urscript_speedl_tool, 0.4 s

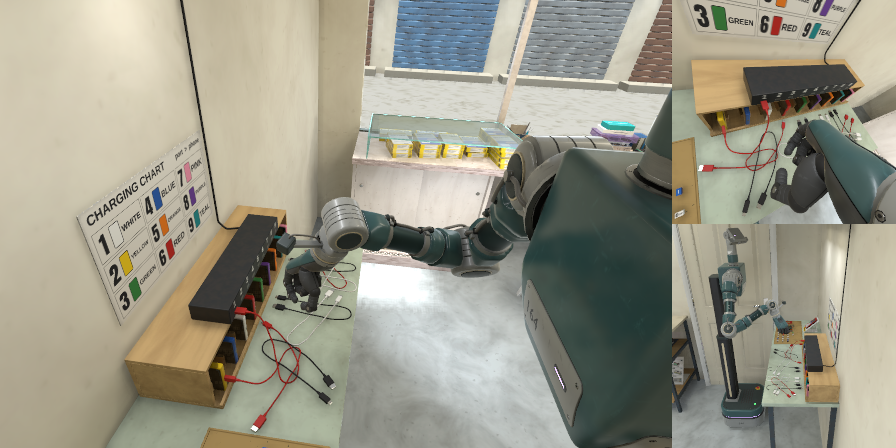R -54 541 534, -3 95 -32, -59 25 77, 11, tips 17 29 106, 18 65 107, 7 44 74, -10 40 66, -21 39 59. Base. Camera 731, 2 54 84, 100 -3 0

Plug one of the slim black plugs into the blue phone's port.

speedl(in_tool([-0.052, -0.080, 0.046, 0.67, -0.01, -0.94]), a=5)
rq_move(227)
set_thumb([0.000, 0.000, 0.000])
set_index([0.000, 0.000, 0.000])
set_middle([0.000, 0.000, 0.000])
set_ring([0.000, 0.000, 0.000])
set_little([0.000, 0.000, 0.000])
set_base([0.000, 0.000, 0.000])
